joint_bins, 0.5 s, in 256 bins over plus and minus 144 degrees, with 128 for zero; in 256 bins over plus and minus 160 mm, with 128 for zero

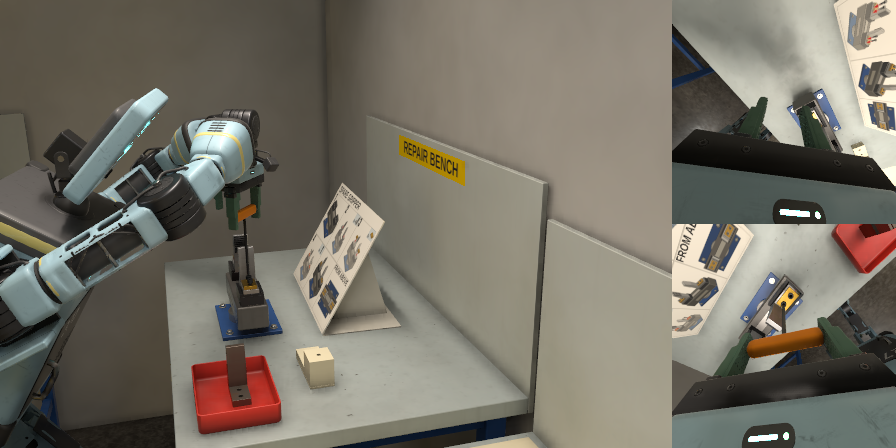R joints 146 -8 -79 58 -70 108 -80, 472 95 1143, -1 1 -100, -45 -89 -1, 89. L joints 151 70 -88 109 -68 115 -81, 410 381 1101, 0 0 -100, 82 -58 0, 46. Torso joints 363. Base. Camera 568 -1381 1546, 7 96 -28, 100 -8 -2

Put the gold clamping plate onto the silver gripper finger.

125 127 133 128 123 131 73 184 128 128 128 128 128 128 128 106 128 128 128 128
